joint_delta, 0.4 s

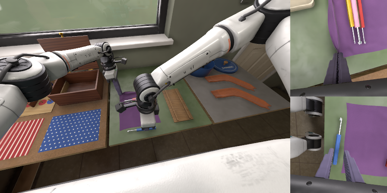R joints 109 16 -119 121 -85 61 11, 319 -48 45, -1 0 -100, 100 -6 -1, 28. L joints 88 2 -112 35 -61 83 -62, 567 76 24, -21 -10 -97, -98 3 21, 2. Torso joints 304. Base. Head -10 52. Camera 144 -13 496, 61 -11 -79, -17 -98 0

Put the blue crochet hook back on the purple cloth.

R487492490502480490515499 L500500500499500501500498 E500500
